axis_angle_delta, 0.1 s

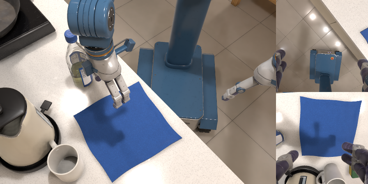R 627 -283 181, 4 7 -100, 72 69 8, 79, tips 0 -52 146, 12 44 147, -12 44 147. L 619 87 189, 0 0 -100, 1 -100 0, 126, tips 0 75 145, 12 -74 147, -12 -74 147. Camera 967 -191 765, -50 -3 -86, -9 100 2

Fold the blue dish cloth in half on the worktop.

right position: 1.2 5.5 -2.9; rotation: 0.20 0.03 -0.98 17.3; gripper: 6.2; thumb: 0.0 0.8 0.0; index: 0.0 -1.2 0.0; middle: 0.0 -1.2 0.0
left position: 0.0 0.0 0.0; rotation: -0.35 0.92 -0.16 0.1
